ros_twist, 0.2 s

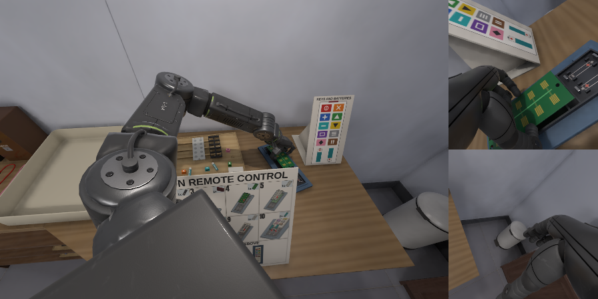R 506 -161 379, 0 0 -100, 100 0 0, 81, tips 13 -10 103, 18 89 104, 3 89 105, -11 90 102, -24 88 86. L 548 275 39, -2 -7 -100, -96 27 0, 29, tips 13 -11 92, 13 -67 92, 5 -38 53, -9 -36 47, -18 -36 43. Base. Head 53 49. Camera 101 62 600, 39 52 -76, 80 -61 0

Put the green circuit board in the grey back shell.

right_twist: {linear: {x: 0.000, y: 0.000, z: 0.000}, angular: {x: 0.00, y: 0.00, z: 0.00}}
right_gripper: {position: 0.081}
right_thumb: {thumb_x: 0.000, thumb_y: 0.000, thumb_z: 0.000}
right_index: {index_x: 0.000, index_y: 0.000, index_z: 0.000}
right_middle: {middle_x: 0.000, middle_y: 0.000, middle_z: 0.000}
right_ring: {ring_x: 0.000, ring_y: 0.000, ring_z: 0.000}
right_little: {little_x: 0.000, little_y: 0.000, little_z: 0.000}
left_twist: {linear: {x: 0.003, y: -0.001, z: -0.003}, angular: {x: 0.00, y: 0.00, z: 0.00}}
left_gripper: {position: 0.013}
left_thumb: {thumb_x: 0.000, thumb_y: 0.000, thumb_z: 0.000}
left_index: {index_x: 0.000, index_y: 0.000, index_z: 0.000}
left_middle: {middle_x: 0.000, middle_y: 0.000, middle_z: 0.000}
left_ring: {ring_x: 0.000, ring_y: 0.000, ring_z: 0.000}
left_little: {little_x: 0.000, little_y: 0.000, little_z: 0.000}
cmd_vel: {linear: {x: 0.000, y: 0.000}, angular: {z: 0.00}}
head: {pan: 0.00, tilt: 0.00}
